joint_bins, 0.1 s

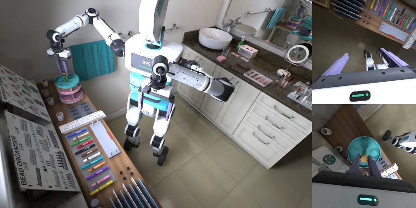R joints 48 122 -58 111 -72 79 159, 235 -570 221, 0 0 -100, -24 97 0, 30. L joints 110 40 -79 103 111 -108 68, 407 168 354, 0 0 -100, 0 -100 0, 128. Torso joints 399. Base. Camera 969 349 961, -70 -22 -68, -39 92 10

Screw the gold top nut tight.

128 128 128 128 128 128 128 90 128 128 128 128 128 128 128 255 128 128 128 128
